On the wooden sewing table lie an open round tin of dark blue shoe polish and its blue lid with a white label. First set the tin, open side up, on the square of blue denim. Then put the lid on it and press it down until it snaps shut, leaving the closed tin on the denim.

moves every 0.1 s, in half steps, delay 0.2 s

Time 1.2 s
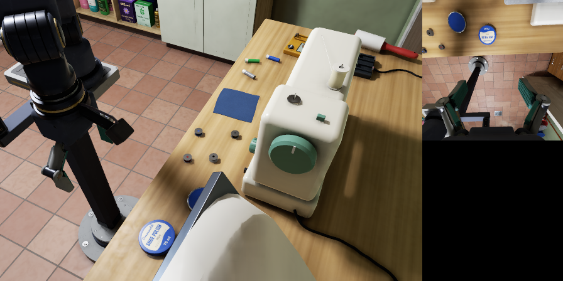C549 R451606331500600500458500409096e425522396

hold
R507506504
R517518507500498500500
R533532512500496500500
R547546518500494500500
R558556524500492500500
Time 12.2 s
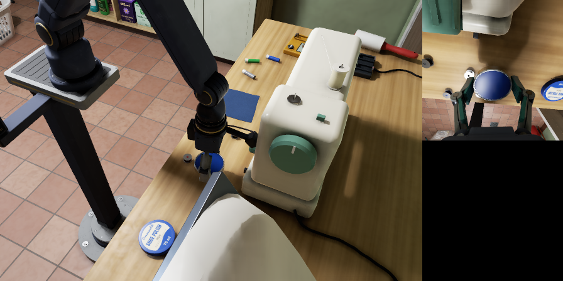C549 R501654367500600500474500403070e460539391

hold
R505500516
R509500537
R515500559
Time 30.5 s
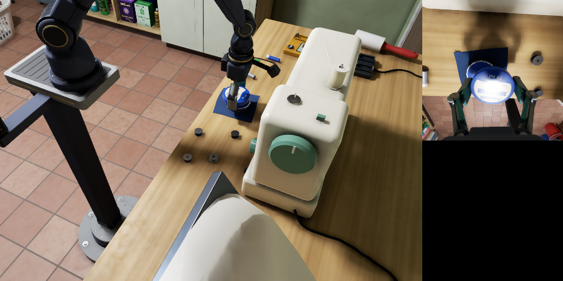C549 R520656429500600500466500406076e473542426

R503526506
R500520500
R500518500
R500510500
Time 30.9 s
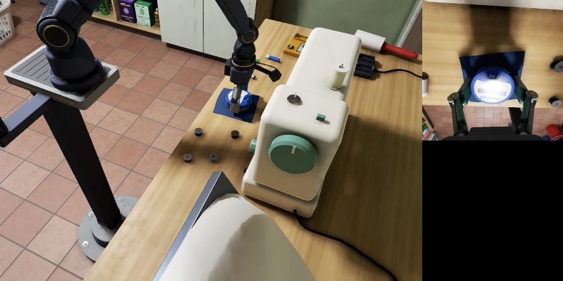C549 R523664434500600500466500406076e478548429

hold
hold
R500504500500500500520
hold
hold
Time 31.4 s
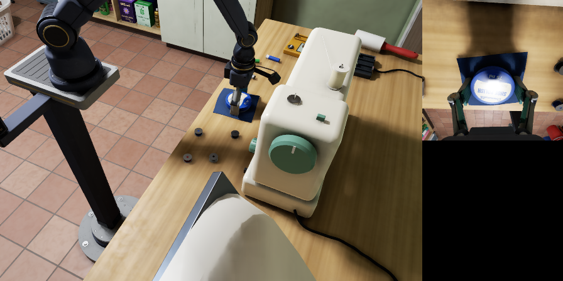C549 R523666434500600500466500406076e479549429

hold
hold
hold
hold
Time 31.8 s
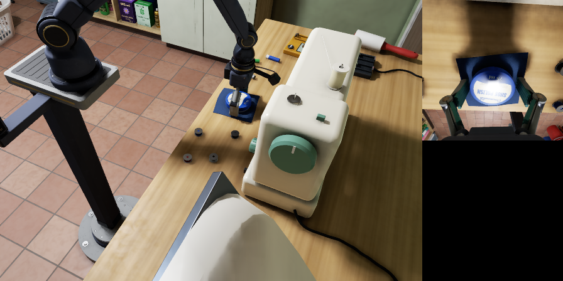C549 R523666434500600500466500406090e479549429

hold
R500490500
R500472500
R498460499
R497458501
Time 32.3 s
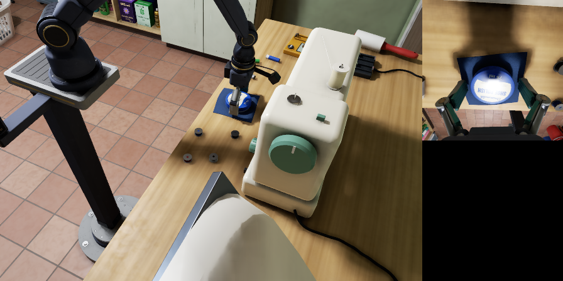C549 R523664434500600500466500406096e478548429

R500470500
R500488500
R500498500
hold
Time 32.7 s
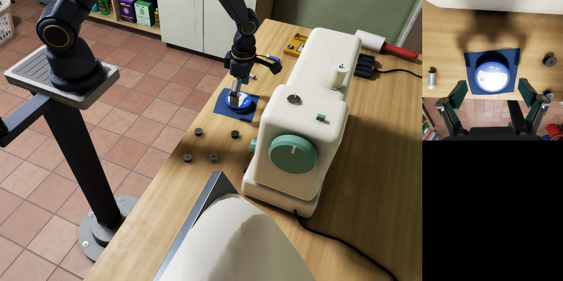C549 R522657434500600500466500406096e474543428

hold
R500500500500500500460
R500500500500500500460
R500500500500500500460
hold
R500500500500500500460
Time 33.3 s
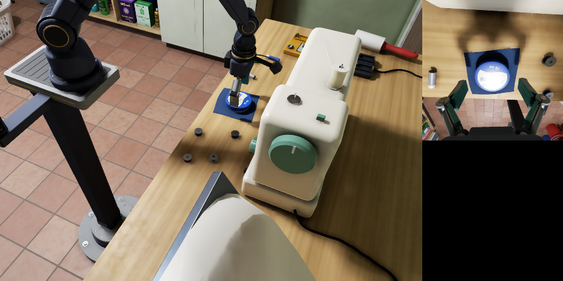C549 R522657434500600500466500406093e474543428

R500500500500500500460
R500500500500500500460
R500500500500500500460
R500500500500500500460
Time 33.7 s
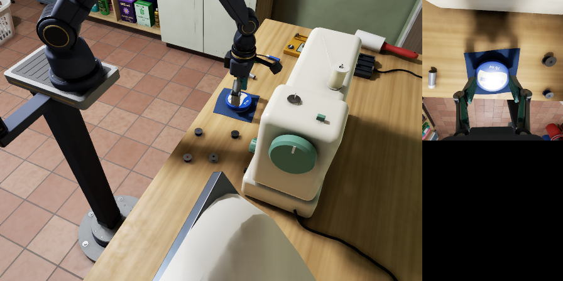C549 R522657434500600500466500406060e474543428

R500500500500500500460
R500500500500500500463
hold
hold
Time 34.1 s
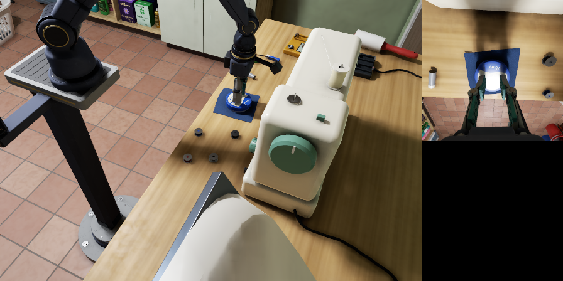C549 R522657434500600500466500406024e474543428

hold
hold
hold
R500504500
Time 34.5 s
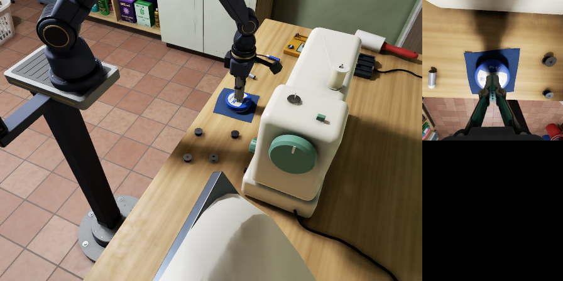C549 R522657434500600500466500406000e474543428

R500508500
R500512500
R500512500
R500512500
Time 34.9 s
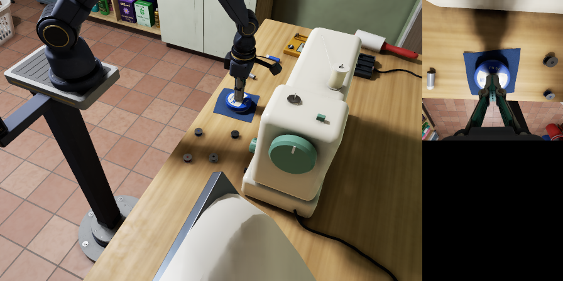C549 R522658434500600500466500406000e475544428

R500516500
R500518500
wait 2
R500510500
R500502500
R498498499
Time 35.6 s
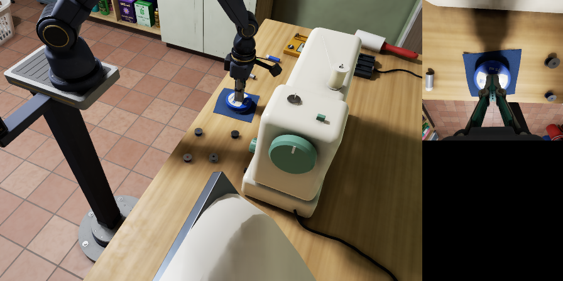C549 R522659434500600500466500406000e475545428

R498490499
hold
hold
hold
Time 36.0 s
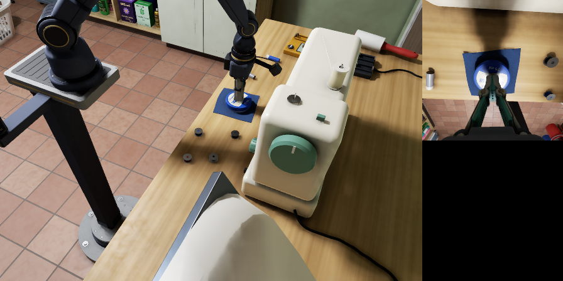C549 R522658434500600500466500406000e475544428

R500498500500500500540
R500498500500500500540
R500500500500500500540
R500500500500500500540
R500500500500500500540
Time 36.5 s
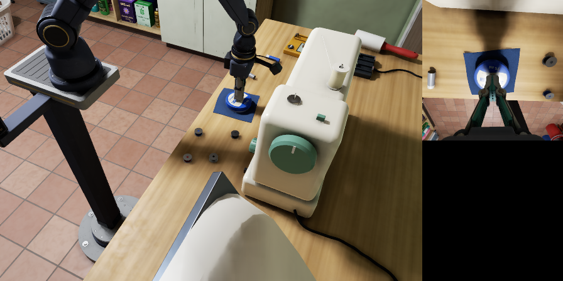C549 R522657434500600500466500406000e474543428

R500500500500500500540
R500500500500500500540
R500500500500500500540
R500500500500500500540
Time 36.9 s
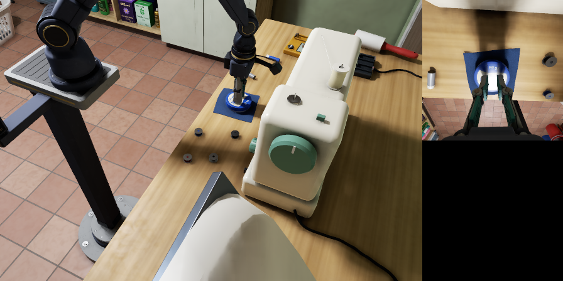C549 R522657434500600500466500406021e474544428

R500500500500500500540
R500500500500500500540
R500500500500500500539
hold
